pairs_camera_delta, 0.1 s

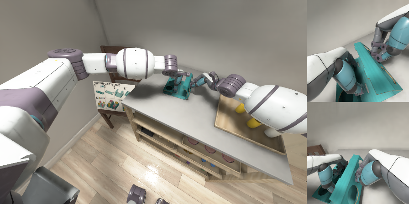R 254 -115 696, -61 25 75, 40 -72 57, 0, tips 20 50 153, 25 63 155, 9 55 80. L 177 -118 744, 13 66 74, -41 72 -56, 51, tips 21 -9 153, 22 -107 155, 9 -54 91. Base. Head 22 52. Camera 1377, 0 -61 -79

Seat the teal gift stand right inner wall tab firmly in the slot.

R: position x=-4 y=+2 z=+7 grip=+1 thumb thumb_x=+3 thumb_y=+22 thumb_z=-9 index index_x=+5 index_y=-23 index_z=-10 middle middle_x=+0 middle_y=+0 middle_z=+0 | L: position x=+0 y=+2 z=+3 rotation rx=+0.2 ry=+0.0 rz=-0.1 grip=+2 thumb thumb_x=+0 thumb_y=+1 thumb_z=+0 index index_x=-1 index_y=-1 index_z=+0 middle middle_x=+0 middle_y=+0 middle_z=+2 | base forward=+0 left=+0 turn_left=+0.0 | head pan=-0.1 tilt=-0.1
